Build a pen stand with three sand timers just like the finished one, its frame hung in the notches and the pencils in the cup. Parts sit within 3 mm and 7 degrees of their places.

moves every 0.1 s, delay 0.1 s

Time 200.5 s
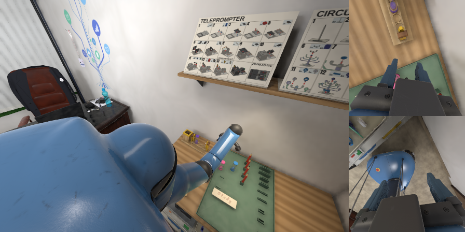C535 R571699208500600500550500413094e504656169 L589677393488595528592500539045e537637326 E560535

L535506464494499497500
L534508465494499497500
L532511468495499498500
L525513475496499498500
L516514484497499498500
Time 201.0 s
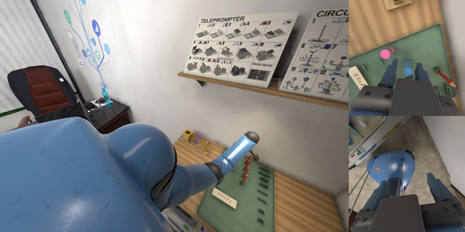C535 R571699208500600500550500413094e504656169 L607682375491598518591501541045e546632321 E560535

L507511492
L502505497
hold
hold
L500509500
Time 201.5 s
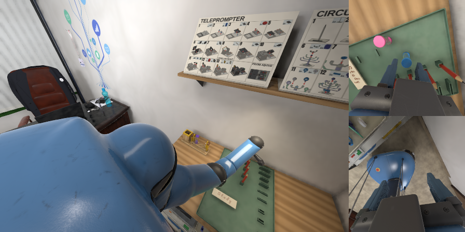C535 R571698208500600500550500413094e504656169 L610685371493598516591500541045e547632320 E560535

L500519501500501500500
L500520501
L500515501
L500508500
hold
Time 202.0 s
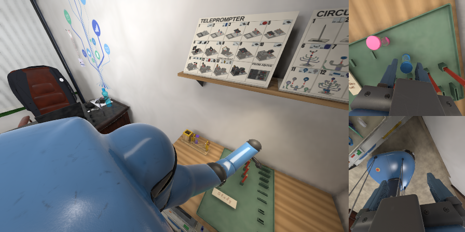C535 R571698208500600500550500413094e504656169 L610694372492598516591500541045e547632320 E560535

hold
L500500499500500500460
L500500500500500500460
L500500500500500500460
L500499500500500500460
hold
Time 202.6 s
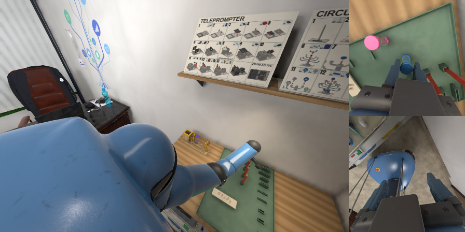C535 R571699208500600500550500413094e504656169 L610694372493598516591500541027e547632320 E560535

hold
hold
L499500500
hold
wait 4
L500495500
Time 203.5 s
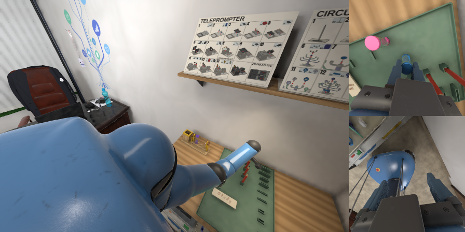C535 R571699208500600500550500413094e504656169 L610694372493598516591500541027e546632320 E560535

L499489501
L492478509500500499500
L482469517501501499500
L474467525502501498500
L469469530502501498500
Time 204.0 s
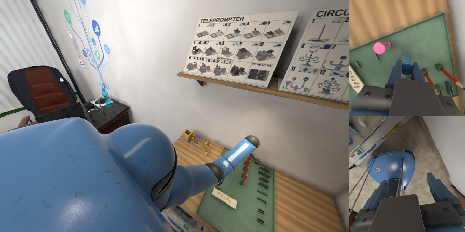C535 R571699208500600500550500413094e504656169 L605683377495598517592498540027e541635323 E560535

L466470533502501498500
L466471534502501499500
L466472534503502499500
L466472534503502499500
L465473533503501499500
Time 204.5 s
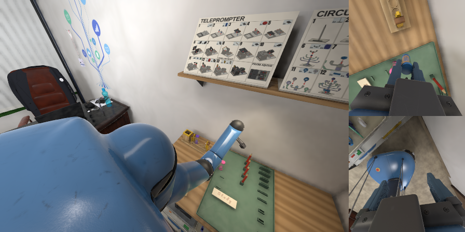C535 R571699208500600500550500413094e504656169 L587667395499598522593493537027e533637331 E560535

L467474532503501499500
L468480530502501500500
L470488529501501501500
L470500528497502503500
L471510525493502505500
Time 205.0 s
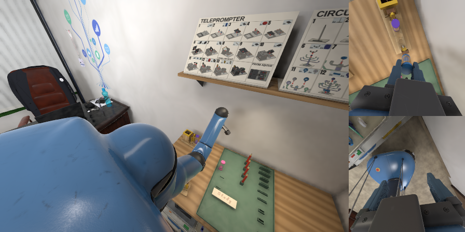C535 R571698208500600500550500413094e504656169 L569657412500597524594492534027e526633341 E560535

L480520517494501504500
L490530508497500502500
L496540502
L499544500
L500538499
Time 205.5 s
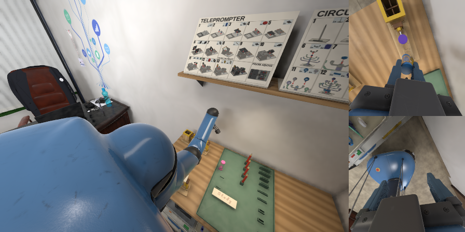C535 R571698208500600500550500413094e504656169 L561673419495599516594499533027e523633342 E560535

L500526500
L500513500
hold
hold
hold
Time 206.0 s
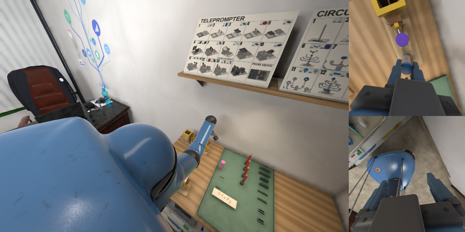C535 R571699208500600500550500413094e504656169 L561683419495598517594499533027e522635341 E560535

L502500501500500500509
L504502502
L505502503
L505502503
L504501503501500500509
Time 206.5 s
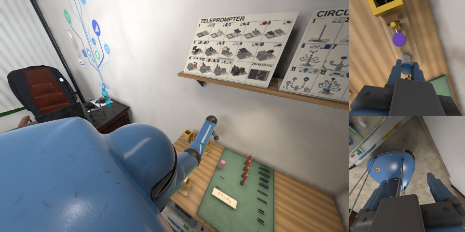C535 R571698208500600500550500413094e504656169 L563684420495598517594499534027e524633342 E560535

L503501502
L501502500500500500509
L500504500
L500505500
L500503500
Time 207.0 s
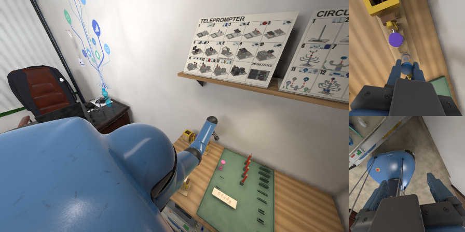C535 R571698208500600500550500413094e504656169 L564685420495598517594499534027e524632343 E560535

hold
hold
hold
L500500500500500500514
L500500500500500500509
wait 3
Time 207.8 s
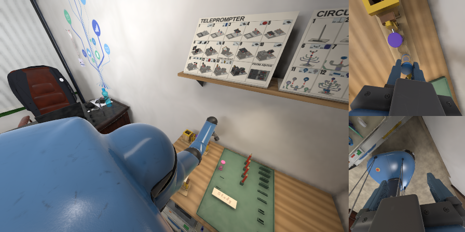C535 R571698208500600500550500413094e504656169 L564686420495598517594499534040e524632343 E560535

hold
L500496500
L500491500
L500485500
L500482499
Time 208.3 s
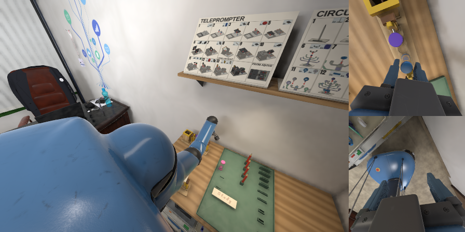C535 R571698208500600500550500413094e504656169 L564683420495598517594499534036e524632343 E560535

L502481494
L507482486
L514487475500499501508
L520494464499498501500
L523501457499498500500
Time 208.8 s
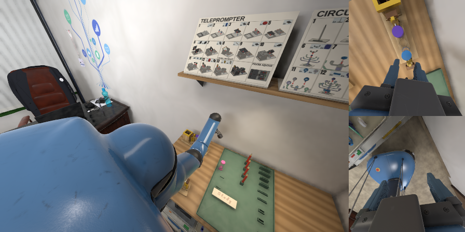C535 R571698208500600500550500413094e504656169 L569675412494598517594499534036e527636337 E560535

L524506454500498500500
L525508454500498501500
L525508454499498501500
L523510456499498500500
L522513458499498500500
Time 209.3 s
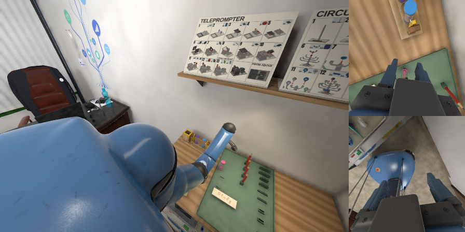C535 R571698208500600500550500413094e504656169 L582678387493598517592500538044e530643323 E560535

L518515466
L512515478500499500500
L506512489
hold
L500501500
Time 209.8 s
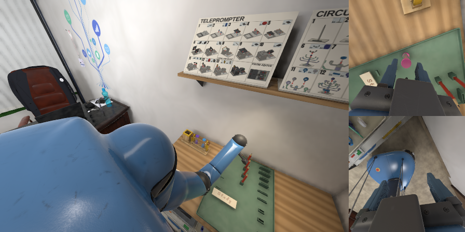C535 R571699208500600500550500413094e504656169 L589685374492598516592500540044e531646317 E560535

L500500500
hold
L500505499
L500515499
L499520499
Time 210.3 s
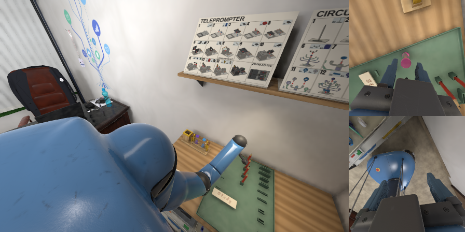C535 R571699208500600500550500413094e504656169 L589688374493598516592500540044e531647317 E560535

L499518500
L500512501
hold
hold
L500499500500500499460
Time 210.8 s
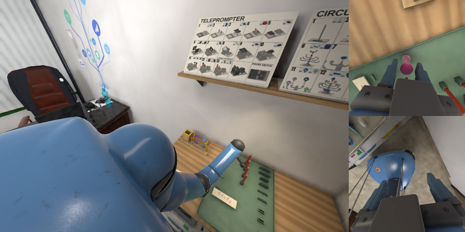C535 R571698208500600500550500413094e504656169 L589694374493598516592500540044e530647316 E560535

L500500499499500499460
L500500500500500500460
L500500500500500500462
L500500500500500500500
hold
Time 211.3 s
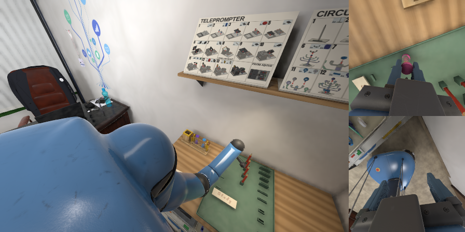C535 R571699208500600500550500413094e504656169 L589694374493599516592500540027e530647317 E560535

hold
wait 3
L500493500
L499485501
L494474509501498499500
L487465519503495497500
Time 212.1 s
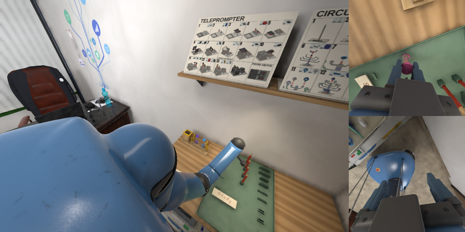C535 R571699208500600500550500413094e504656169 L588688375494598516591499541027e530647318 E560535

L482462527504493496500
L478463532504491496500
L476465535505490495500
L476466536506491495500
L476467537506491495500
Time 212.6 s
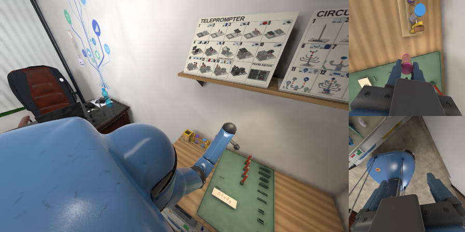C535 R571698208500600500550500413094e504656169 L575666395500597526582485556027e527644326 E560535

L476469537505490496500
L475477536504490497500
L475486535502491499500
L474495534498491501500
L474502532494491503500
